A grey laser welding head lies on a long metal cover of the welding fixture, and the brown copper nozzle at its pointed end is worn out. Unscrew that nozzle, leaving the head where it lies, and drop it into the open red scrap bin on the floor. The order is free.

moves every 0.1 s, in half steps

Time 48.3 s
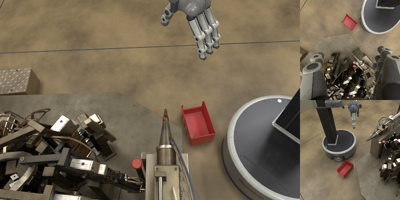C557 R519643400500600500569500428152t500408676i530590678m500590678r470590678e604524392

hold
Ri500503499r500503499
Ri500513494r500513494
Ri500520490r500520490
Ri500528482r500528482
Ri500522485r500522485
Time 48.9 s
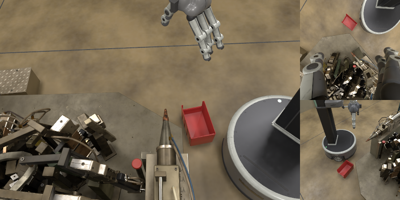C557 R519643400500600500569500428152t500408676i530609669m500590678r470609669e604524392

Ri500515489r500515489
Ri500508494r500508494
hold
Rt500501500m500499500
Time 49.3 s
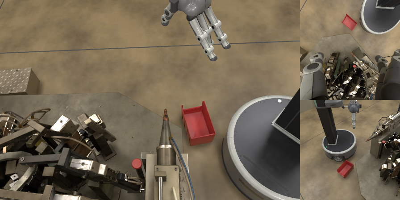C557 R519643400500600500569500428152t500407676i530624658m500590678r470624658e604524392

R497500499498504496500t500509500m500491500
R494500496495508491500t500512500m500488500
R487502493494514485500t500511500m500489500
R483504489492522480500t500509499m500490499
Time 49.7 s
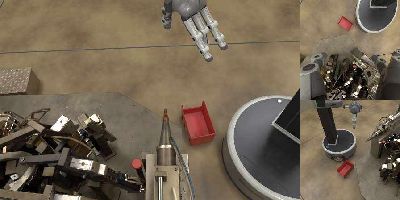C557 R518643399506600497564494424137t500418676i530623658m500578679r470623658e600527394

R480508488490526476500t500508499m500489499
R481510489489526474500t500507500m500489500
R481512489489524474500t500507500m500488500
R484514490489524474500t500507500m500488500
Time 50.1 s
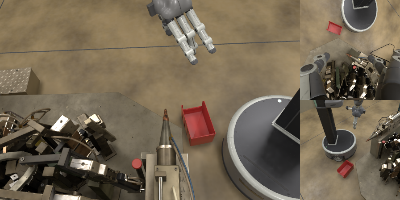C557 R514646396526595484543474413113t500427676i530623658m500564678r470623658e587536398

R484516490489524474500t500508500m500488500
R484518490489526474500t500508500m500488500
R484518490490526476500t500508500m500488500
R485520492490524476500t500509500m500488500
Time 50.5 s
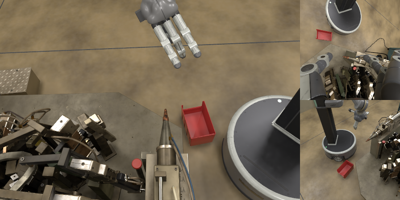C557 R510649394539587471519461410090t500436676i530623658m500549678r470623658e575549401

R486522491487524475500t500509500m500488500
R486524491487526475500t500510500m500488500
R487524493490526476500t500510500m500495500
R487524493490524476500t500510500m500495500
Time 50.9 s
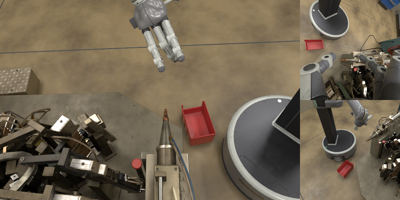C557 R507654392547576455493452412069t500446676i530623658m500538678r470623658e566563405

R487526493487524475500t500511500
R489528492487526475500t500511500
R490528494489526474500t500512500
R492526493490526476500t500504499i500501499m500492499r500501499
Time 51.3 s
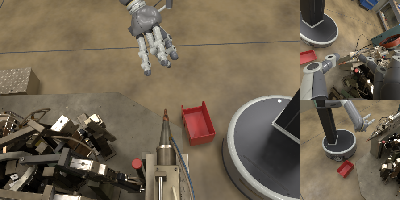C557 R505659390550563441470449419056t500456676i530623658m500536678r470623658e560580408

R492528493488526477500t500513497i500498502m500477494r500498502
R493528495487526475500t500504499i500501499m500496499r500501499
R493528495489524474500t500502500i500502498m500507501r500502498
R492526493489524474500
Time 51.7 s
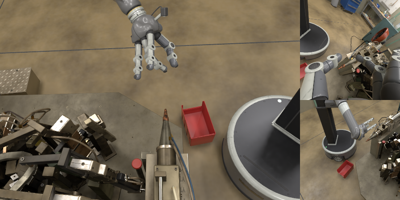C557 R503665389548548427446451432040t500464675i530622659m500527676r470622659e557594411

R495526494488526477500i500503497r500503497
R495526496488526477500
R495524496489526474500
R495524494489526474500i500504496r500504496
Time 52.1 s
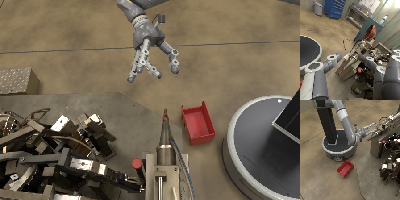C557 R501670387539531413423460451049t500462676i530622660m500535678r470622660e558606414

R495524496488526477500
R497522495490526476500
R497520495490526476500
R498518496490526476500
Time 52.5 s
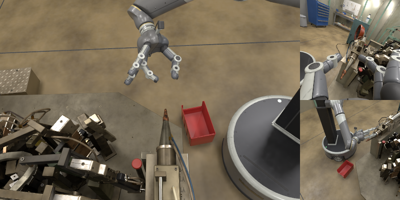C557 R501674385528518406410471468049t500462676i530622659m500535678r470622659e559610417

R501518497489526474500
R500516496489526474500
R500514496490526476500
R502510495490526476500
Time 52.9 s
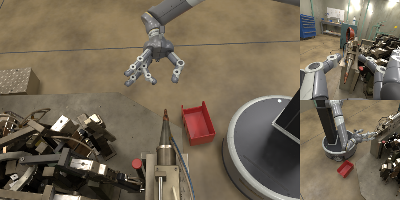C557 R500678384511506401401488488049t500462676i530622659m500535678r470622659e560610419

R502508495492522480500
R502506495494516485500
R501502497495510491500
R502500499
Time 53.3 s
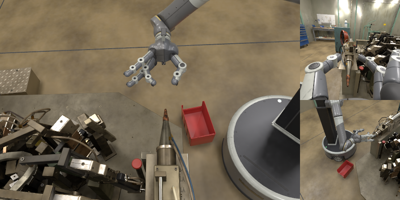C557 R500679383498500400400500502049t500462676i530622659m500535678r470622659e560607419

hold
hold
hold
R500508500e496508493
R500520500e496520493
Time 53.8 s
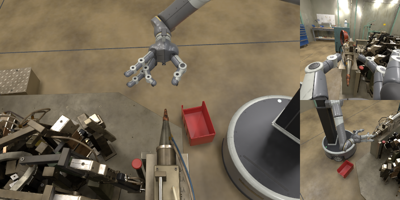C557 R500680384498500400400500502049t500462676i530622659m500535678r470622659e560608418

R499532498e498532496
R500540500e499538503
R500548500e501544502
R500544500e503542501
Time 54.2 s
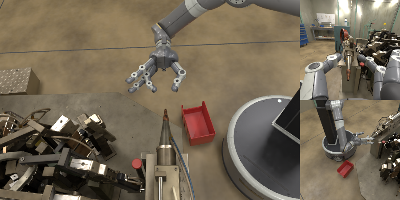C557 R500690383498500400400500502049t500462676i530622659m500535678r470622659e560617418

R500540500e502538499
R502540499e499540498
R500540500e498538501
R500542500e503542501
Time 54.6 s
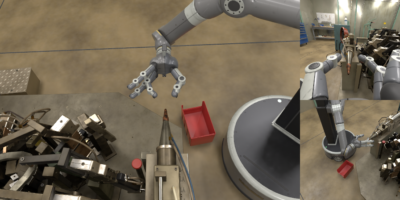C557 R500698383498500400400500502049t500462676i530622659m500535678r470622659e560626418

R500546500e499546503
R500544500e498542501
R500542500e499542498
R500534500e498532501
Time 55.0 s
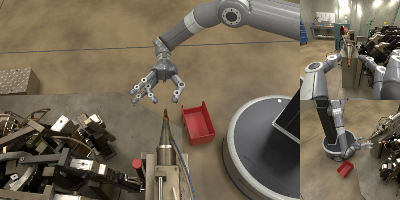C557 R500709383498500400400500502049t500462676i530622659m500535678r470622659e560636418

R500536500e500536500
R500540500e498538501
R500542500e498538501
R500534500e501532497
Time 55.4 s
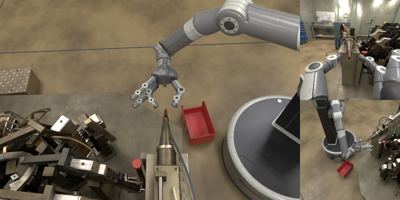C557 R500717383498500400400500502049t500462676i530622659m500535678r470622659e560644418

R500520500e499522498
R500508500
hold
hold
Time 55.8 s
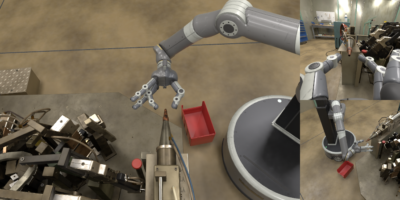C557 R500719384498500400400500502049t500462676i530622659m500535678r470622659e560647418

hold
hold
R501500497501500475500t500503500i500503497m500497500r500503497
R500500496500500448500t500504500m500495500
R502500495499500424500t500504500
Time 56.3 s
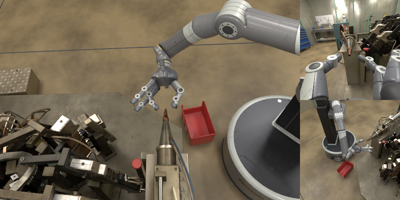C557 R500719383498500400401514502048t500463676i530622660m500534678r470622660e558647416

R500500496499500406500t500504500i500503497m500496500r500503497
R500500496497500398500t500501500m500499500
R500500496497500398500t500508498i500502498m500488497r500502498
R500500496499500397500t500503500i500504496m500498500r500504497e482510455
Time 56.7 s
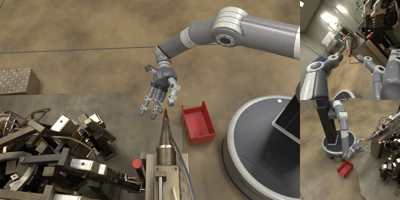C557 R500719382498500400443582501038t500467675i530620661m500529677r470621661e554648408

R501500493499500397500t500509498i500503498m500487496r500502498
R501500493499502402500t500499501i500505496m500504502r500504496
R500500496497502407500
R501500497497500407500
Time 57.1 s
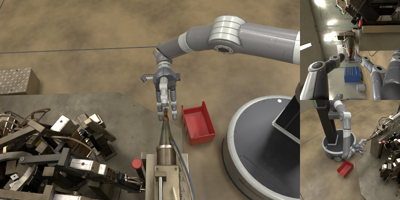C557 R500719381498501400516599500030t500471675i530624658m500525677r470624658e552649401

R500500496497500407500
R500500496497500407500
R500500496499500406500i500502498
R501500497499500406500
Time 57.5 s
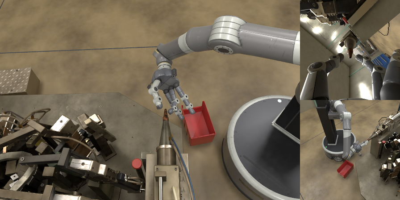C557 R500719380498500400578563498035t500470676i530623658m500528678r470625657e551649401

R500500496498500409500
R500502496497500407500
R500500496499500406500
R501500497499500406500
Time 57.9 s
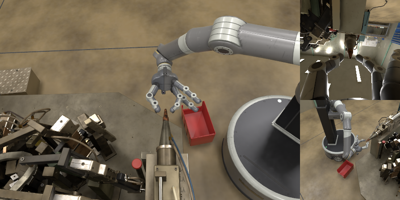C557 R500719380498500400600495498035t500470676i530623659m500528678r470625657e551648400

R501500497499500406500
R500500496497500407500
R500498496497500407500
R501500497498498409500
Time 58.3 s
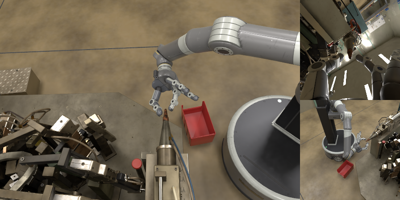C557 R500719379498500400571430498035t500470676i530623659m500528678r470625657e551648400

R501500497500498408500
R500500496499500406500
R500498496499500406500
R500500496499500406500
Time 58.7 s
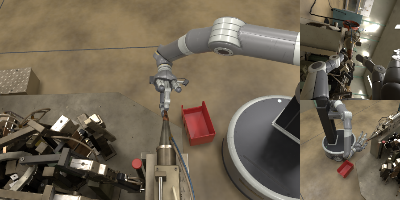C557 R500719378498500400507400500035t500470676i530623659m500528678r470625657e551648399

R501500493499500415500
R501500479499500437500
R500498469499500458500
R501500466499500467500
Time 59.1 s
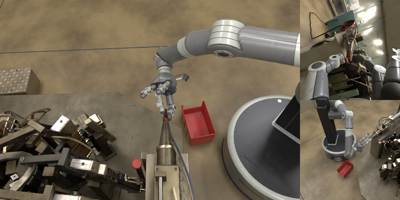C557 R500719375498500400460408501035t500470676i530623659m500528678r470625657e550647395

R501500470501500470500
R500500478500500478500
R501500484500500487500
R501500493
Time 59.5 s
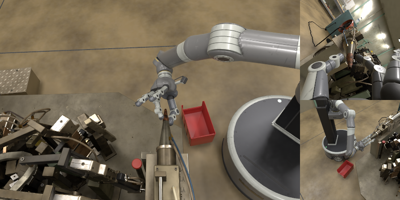C557 R500719369498500400442419501035t500470676i530623659m500528678r470625657e548646390

hold
R500500500500500500500
hold
Rt500504500i500502498m500495500
hold
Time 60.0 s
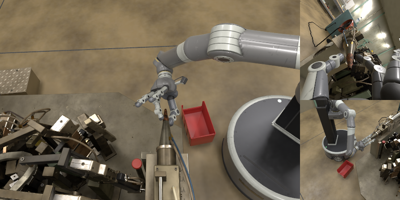C557 R500719368498500400441419501035t500470676i530623659m500528678r470625657e548646390

R499502498t500504500m500494500
Rt500504500m500494500
Rt500504500m500494500
Rt500504501m500494500
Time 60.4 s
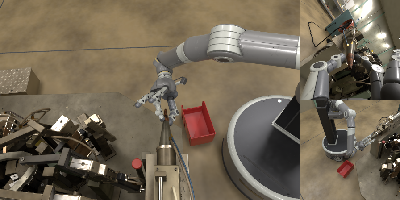C557 R500719368498500400441419501024t500474676i530622659m500521678r470625657e548646390

Rt500504500m500500499
R500500500t500505500m500500499
Rt500507497i500502498m500485494r500498502
Rt500518492i500498501m500467485r500494505
Rt500528486i500495504m500453474r500493506
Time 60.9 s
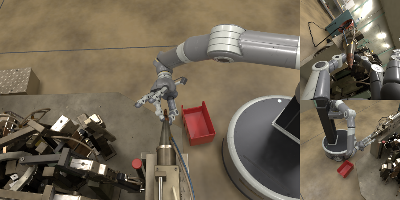C557 R500719368498500400441419501017t500478676i530621661m500519678r470623658e548646390

Rt500530485i500493506m500454472r500492506
R501500502499500507500i500494504r500492506
R501500502499500530500i500495503m500455473r500492506
R501500502502500557500i500496503r500492505
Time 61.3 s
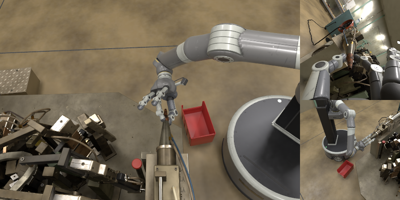C557 R500719368498499400449414502015t500479675i530611668m500518677r470613666e548646391

R501500502503500584500i500493505r500492505
R501500502502500600500i500493504r500492505
R501500502503500606500i500498501r500492505e513486547
R501500502503500606500r500492505
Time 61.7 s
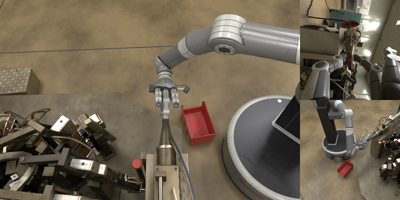C557 R500719368498499400519402500015t500479675i530604673m500518678r470604672e551643398

R501500502503500606500i500498501r500492504
R501502502503500606500
R501502502503500606500
R499502503503500606500i500497501r500497501
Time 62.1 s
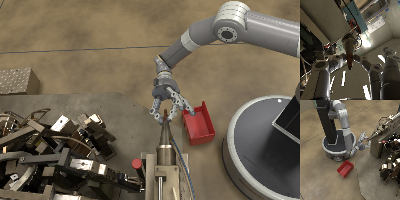C557 R500719368498499400585447499015t500479675i530603673m500518677r470596675e555641408

R499502503503500606500
R499502503503502606500i500497501
R499502503502502605500i500496502
R498502501502500605500i500495502
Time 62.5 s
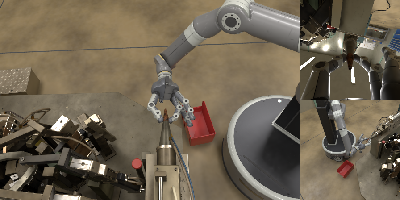C557 R500719368498500400596526498015t500479675i530599674m500518678r470594676e560642418

R498502501503500606500
R498502501501502607500e533518551
R498502501501502607500
R496500502501502607500
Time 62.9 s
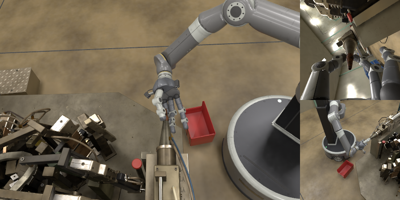C557 R500719368498500400555584499015t500479675i530595676m500518677r470594676e567645428

R496500502500500606500
R496500502500500606500
R496500502500502606500
R498498501501502607500
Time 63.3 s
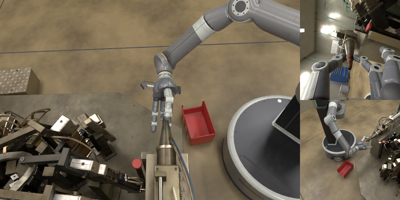C557 R500719368498500400466594501015t500479675i530595676m500518677r470594676e573651436

R498498501501500607500
R498498501500500606500
R498498501500500606500
R498498501500500606500e532550522
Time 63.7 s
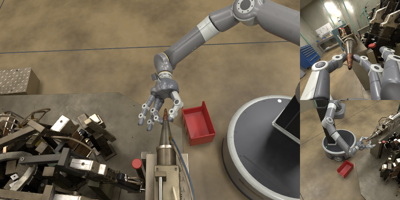C557 R500719368498501400412548502015t500479675i530595676m500518677r470594676e580658442

R498498501500500606500
R500498500500500606500
R500498500500500606500
R500498500500498606500
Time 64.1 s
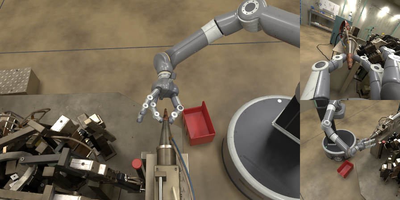C557 R500719368497500400409459502015t500479675i530595676m500518677r470594676e587669445

R500498500502498605500
R500498500502500600500
R501500502501500580500
R502500504500498556500
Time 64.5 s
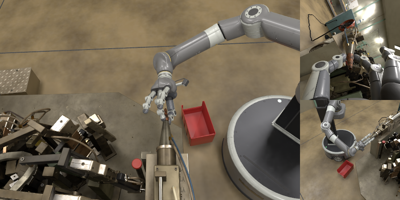C557 R500719368498500400461408501015t500479675i530595676m500518677r470594676e591677445

R501500506499500530500
R501500506
hold
R500500500
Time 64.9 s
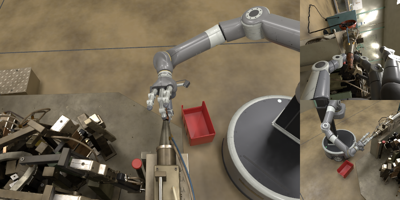C557 R500719370498500400473404501015t500479675i530595676m500518678r470594676e592679445

hold
hold
hold
Re488482499
Re479460499
